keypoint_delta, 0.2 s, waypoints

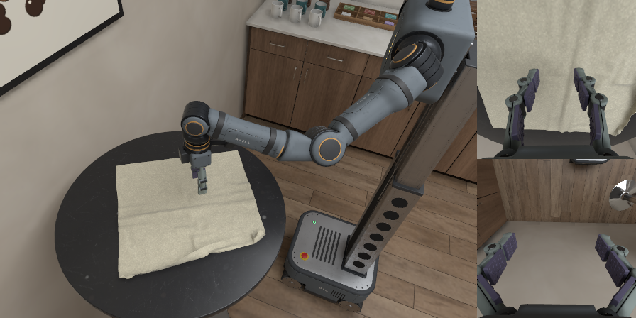R 371 490 1386, 0 100 0, -38 0 -93, 106. L -72 752 618, -1 100 0, 35 0 -94, 50. Camera 1908, 4 73 69, 100 -5 0

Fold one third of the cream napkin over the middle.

R500500500502500504498500496 L536495448534499514525499510
